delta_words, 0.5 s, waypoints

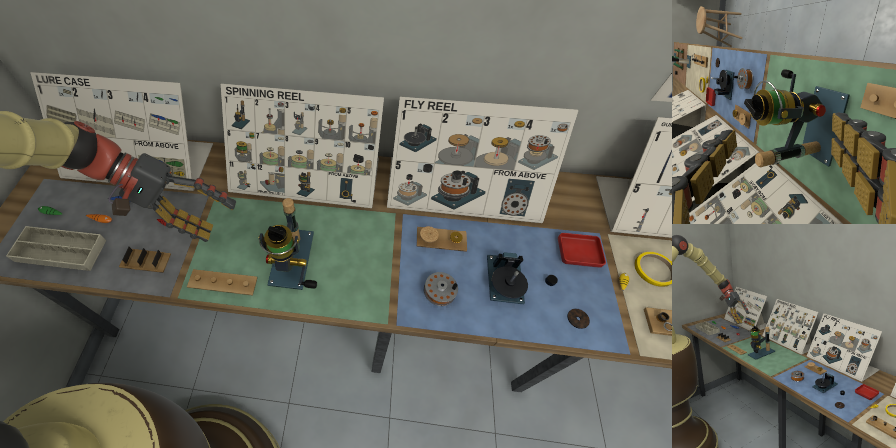R -266 692 472, 76 64 -13, -65 75 -14, 96. Base. Camera 932, -2 84 55, 100 2 0

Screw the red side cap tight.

R right 2 near 1 tipaway 0 B500500500
